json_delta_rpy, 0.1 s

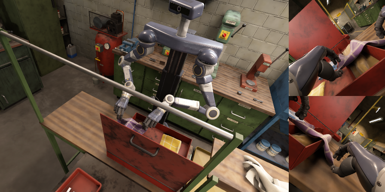R 447 -163 33, 52 9 -85, 83 15 53, 23, tips 15 28 124, 24 65 125, 6 66 125, -10 40 66, -22 39 59. L 451 32 65, 51 -10 -85, -83 18 -52, 24, tips 15 -27 124, 24 -66 126, 6 -66 125, -10 -40 66, -22 -39 59. Base. Camera 1052 180 873, -71 -24 -66, -44 89 15

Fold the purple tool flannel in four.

{"right": {"position": {"x": -4.9, "y": -0.1, "z": 6.2}, "rotation": {"roll": -0.2, "pitch": 0.4, "yaw": 0.0}, "grip": 0.25}, "left": {"position": {"x": -3.6, "y": -0.5, "z": 7.7}, "rotation": {"roll": 0.0, "pitch": 0.9, "yaw": -0.8}}}
